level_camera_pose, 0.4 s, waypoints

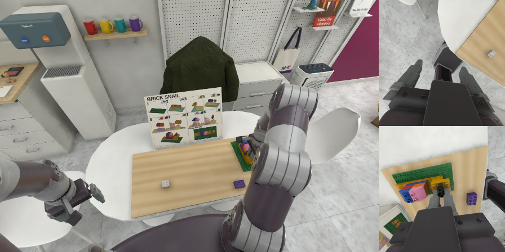R 307 727 452, 0 100 0, 19 0 -98, 15. L -337 583 168, 0 100 0, 83 0 56, 94. Base. Camera 820, 0 75 67, 100 0 0
R577682363500600500519500402015 L416646292500600500583500556094 B500500500

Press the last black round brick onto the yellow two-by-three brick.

R577682363500600500519500402032
